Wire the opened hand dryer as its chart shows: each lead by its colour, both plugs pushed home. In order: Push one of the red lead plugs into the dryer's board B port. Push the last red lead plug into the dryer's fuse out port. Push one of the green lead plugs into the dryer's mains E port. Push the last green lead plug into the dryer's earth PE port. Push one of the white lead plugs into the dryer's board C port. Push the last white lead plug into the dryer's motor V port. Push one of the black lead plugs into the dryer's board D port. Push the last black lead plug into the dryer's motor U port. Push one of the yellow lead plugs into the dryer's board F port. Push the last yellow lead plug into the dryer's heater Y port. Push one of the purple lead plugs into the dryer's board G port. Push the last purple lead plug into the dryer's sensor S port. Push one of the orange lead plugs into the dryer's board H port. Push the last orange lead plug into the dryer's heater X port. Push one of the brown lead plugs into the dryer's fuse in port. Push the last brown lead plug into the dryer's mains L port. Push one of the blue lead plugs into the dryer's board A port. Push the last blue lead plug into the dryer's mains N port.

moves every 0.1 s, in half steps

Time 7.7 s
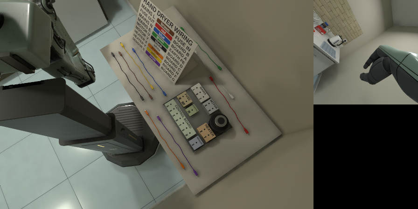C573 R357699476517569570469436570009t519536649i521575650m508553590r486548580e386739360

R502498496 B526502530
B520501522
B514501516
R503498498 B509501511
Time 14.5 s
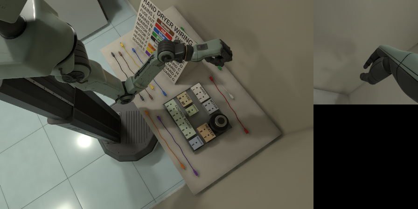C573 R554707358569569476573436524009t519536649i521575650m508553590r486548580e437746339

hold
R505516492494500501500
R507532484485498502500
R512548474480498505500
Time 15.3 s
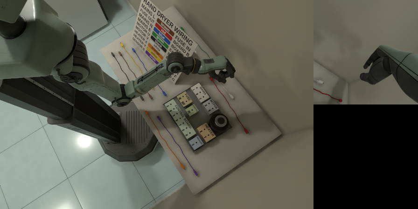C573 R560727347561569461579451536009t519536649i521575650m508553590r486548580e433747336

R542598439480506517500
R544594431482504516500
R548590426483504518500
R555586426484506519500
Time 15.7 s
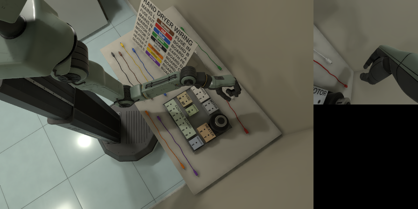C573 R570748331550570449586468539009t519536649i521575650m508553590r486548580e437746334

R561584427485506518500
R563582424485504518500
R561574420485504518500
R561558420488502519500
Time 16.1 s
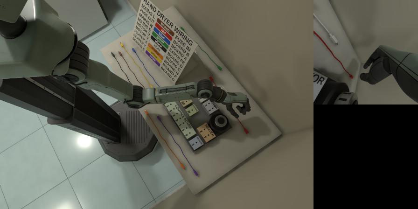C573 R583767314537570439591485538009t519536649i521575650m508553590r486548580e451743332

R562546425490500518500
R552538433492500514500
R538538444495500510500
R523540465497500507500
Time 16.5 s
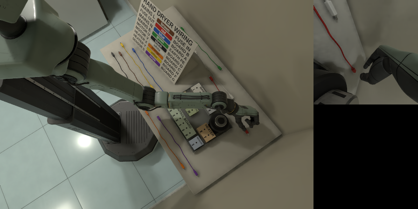C573 R594778298528570434592500538009t519536649i521575650m508553590r486548580e466736328

R509538485
R501524494
hold
hold
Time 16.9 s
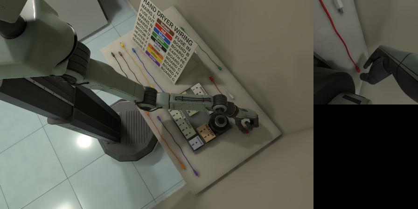C573 R595782297527570434592500538009t519536649i521575650m508553590r486548580e467735327

hold
R502516503
R501532506498502501500
R501532506
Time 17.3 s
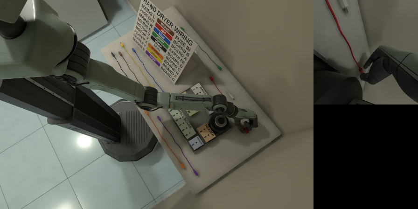C573 R595786297526570433593501537009t519536649i521575650m508553590r486548580e468735327

R500524504
R499514503
hold
hold
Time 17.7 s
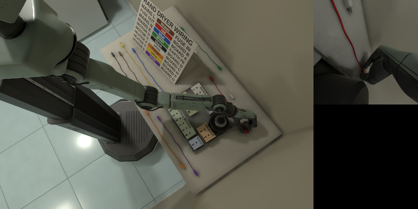C573 R595788298527569433593500537009t519536649i521575650m508553590r486548580e469734328

Ri500501500
Rt500502500i500499500
Rt500506500i500496500
hold
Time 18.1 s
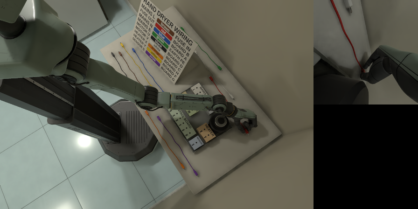C573 R595788298527569433593500537006t519538649i521575650m508553590r486548580e469734328

Rt500505500i501495500
Rt500505500i501494500
R497508499501500502500t500505500i501494500
Rt500505500i501492500
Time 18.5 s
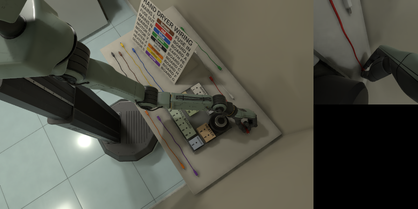C573 R595788298527569433593499537000t519544649i521572651m508553590r486548580e469734328

Rt501507498i502491497m500500499r500500499
Rt502519492i504478491m500500496r500500497
Rt504530486i507467484r500500496
Rt504532485i507465483m500500496
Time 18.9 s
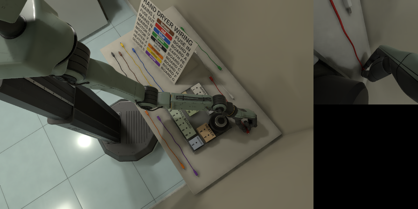C573 R596788298528569433593499538000t520546648i521571651m508553587r486548578e469734328

Ri507465483m500500496r500500496
hold
Rm500500496r500500497
Rm500500496r500501497
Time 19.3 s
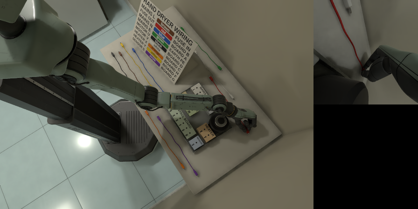C573 R595788298528569433593499538000t519547648i521571651m508553582r486548573e469734328

hold
Rm500500496r500501497
R497504499
R496486500m500500497r500501497
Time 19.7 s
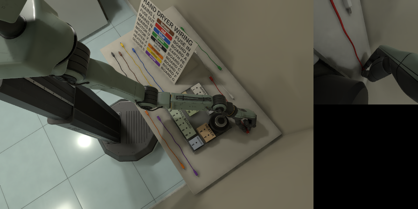C573 R595788298527569433593500537000t519547648i521571651m508553578r486549570e469734328

R494462499m500501497
R497432495502502496500t504525490i506471487r500501498
R495414489505506492500t503518493i504477491r500501498
R491402485507510489500t503521491i505474489r500502499
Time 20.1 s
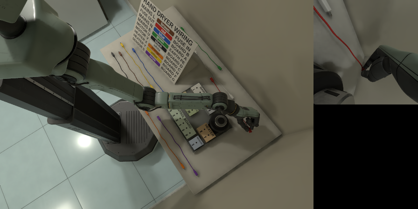C573 R594772296528570434594495535000t520546648i521570651m508554575r486551567e466736327

R485398483509512485500t504525490i506471488
R485400488514512484500t504529488i506468486
R489402493517512485500t505532486i507465484
R489400493518510484500i507466483
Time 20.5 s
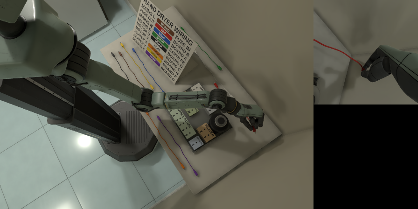C573 R591750294532574440595480526000t519546648i521570651m508554575r486552567e464737326

R488398491517508482500
R487392480517510482500
R487392468515510482500
R489402462511510484500
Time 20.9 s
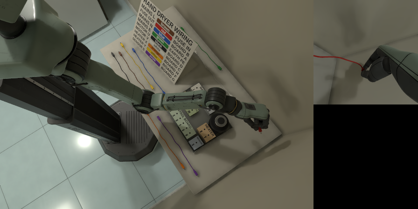C573 R588727290539575447592464516000t519545648i521569650m508554575r486552567e465736324

R487416463509508488500
R484426466509508488500t504530488i506469486
R479430466509508488500t503522491i504476490r500500499
R478428460510506487500t503515495i503483494m500501499
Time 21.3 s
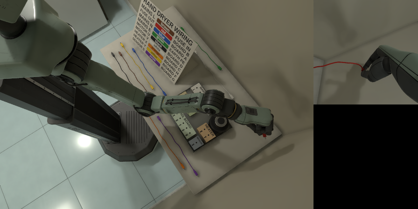C573 R584711282543575450589455509000t519545648i521569651m508554575r486552567e468734320

R474430450515506486500i503484494
R461444444524504490500
R446466446532498495500t503518494i503482493m500499501r500500501
R436494457536494501500
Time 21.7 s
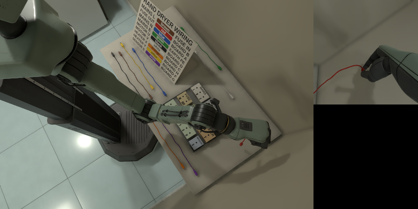C573 R575701271548581465586448498000t520545648i521570650m508554575r486552567e468732311

R430514466536490509500t503521493i504478492
R415512465532486511500t503524491i504475490
R399500459528486511500t504527489i505472488
R383494450523488511500t505530487i506469485
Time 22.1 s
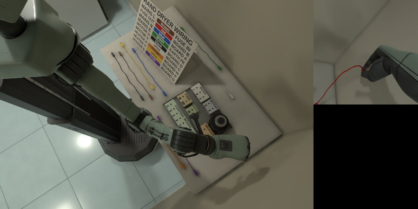C573 R555702264545589489589455495000t519545648i521570651m508554575r486552567e461733300

R371494443522490512500t505533485i507466483
R369498435522494512500
R370502430523498511500
R372506429525502510500
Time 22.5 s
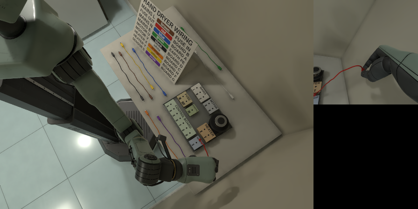C573 R526702250539592505592462491000t519545648i522569650m508554575r486552567e450732287

R372510429524504509500
R373516428524506509500
R379524429524508509500
R392534435523508507500
